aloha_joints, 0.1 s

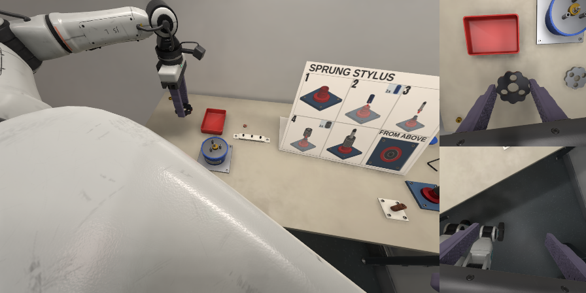R joints -18 117 27 132 -66 78 -126, 319 -299 179, 0 0 -100, -7 -100 0, 128. L joints 112 83 -111 108 -88 90 -29, 387 444 116, 1 1 -100, -80 -60 -1, 64. Torso joints 382. Base. Head 40 54. Camera 126 47 492, 45 38 -81, 65 -76 0
[1.962, 1.455, -1.935, 1.886, -1.532, 1.575, -0.501, 0.50, -0.323, 2.045, 0.474, 2.295, -1.157, 1.359, -2.201, 1.00, 0.382, 0.000, 0.000, 0.000, 0.701, 0.939]

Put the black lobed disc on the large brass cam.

[1.948, 1.389, -1.896, 2.041, -1.494, 1.580, -0.257, 0.42, -0.321, 2.044, 0.473, 2.296, -1.157, 1.360, -2.201, 1.00, 0.382, 0.000, 0.000, 0.000, 0.700, 0.939]
